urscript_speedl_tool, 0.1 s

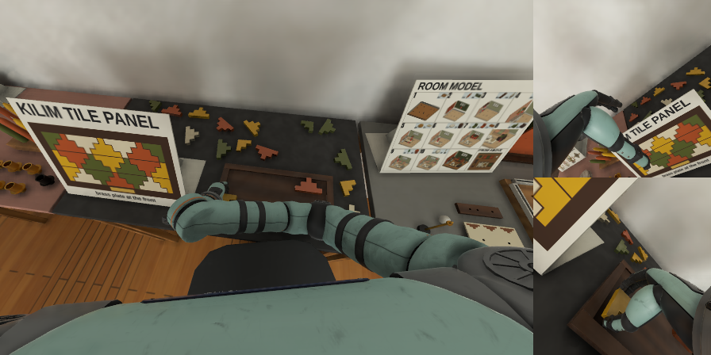R -134 513 190, 0 100 0, 14 0 99, 47, tips 12 10 104, 19 69 105, 3 69 105. L -393 110 254, 0 100 0, 8 0 -100, 81, tips 13 10 103, 18 -89 104, 3 -90 105. Base. Head -5 56. Camera 569, 1 88 47, 100 -1 0

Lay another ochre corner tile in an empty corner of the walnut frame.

speedl(in_tool([-0.004, 0.004, 0.044, 0.01, 0.00, 0.03]), a=5) # right
rq_move(153) # right
set_thumb([0.000, 0.000, 0.000]) # right
set_index([0.000, 0.000, 0.000]) # right
set_middle([0.000, 0.000, 0.000]) # right
speedl(in_tool([0.000, 0.000, 0.000, 0.00, 0.00, 0.00]), a=5) # left
rq_move(0) # left
set_thumb([0.000, 0.000, 0.000]) # left
set_index([0.000, 0.000, 0.000]) # left
set_middle([0.000, 0.000, 0.000]) # left
set_base([0.000, 0.000, 0.00])
set_head([0.00, 0.00])
